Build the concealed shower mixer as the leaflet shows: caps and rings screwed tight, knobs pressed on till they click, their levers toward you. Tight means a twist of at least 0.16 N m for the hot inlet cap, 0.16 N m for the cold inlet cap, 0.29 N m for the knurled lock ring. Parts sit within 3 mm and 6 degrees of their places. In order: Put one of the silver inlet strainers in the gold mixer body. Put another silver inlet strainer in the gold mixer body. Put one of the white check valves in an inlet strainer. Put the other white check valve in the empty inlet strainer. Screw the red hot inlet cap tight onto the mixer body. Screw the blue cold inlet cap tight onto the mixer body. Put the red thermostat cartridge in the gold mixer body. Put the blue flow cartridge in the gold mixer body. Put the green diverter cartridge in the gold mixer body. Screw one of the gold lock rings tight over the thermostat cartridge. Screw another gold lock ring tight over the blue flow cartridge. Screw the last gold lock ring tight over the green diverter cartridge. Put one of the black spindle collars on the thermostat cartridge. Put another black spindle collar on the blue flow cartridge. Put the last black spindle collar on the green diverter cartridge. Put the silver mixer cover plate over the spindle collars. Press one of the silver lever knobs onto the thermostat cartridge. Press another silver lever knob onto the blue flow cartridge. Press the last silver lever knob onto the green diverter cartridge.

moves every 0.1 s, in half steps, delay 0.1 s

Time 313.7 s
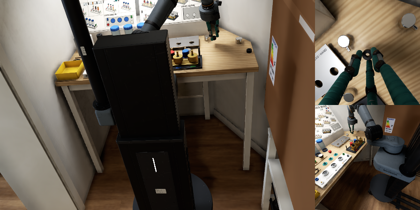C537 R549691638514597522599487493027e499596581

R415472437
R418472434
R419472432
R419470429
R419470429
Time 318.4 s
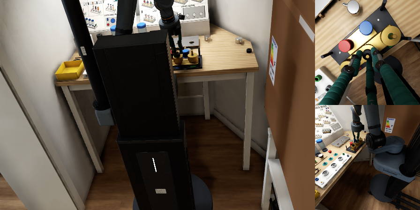C537 R498686596510598516599490494027e462573552

R500500500
hold
hold
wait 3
R500500500500500500514
R500500500500500500511
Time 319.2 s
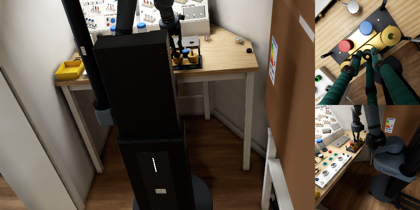C537 R498686596510598516599490494030e462573552

hold
hold
R501498502
R500486500
R504472499
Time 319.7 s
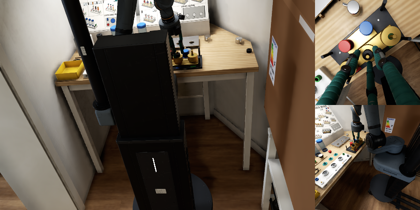C537 R498685596510598516599490494038e461573552

R516460502498498501500
R533456507497494502506
R563468508496488501500
R589484511496484501500
R603498511494482502500
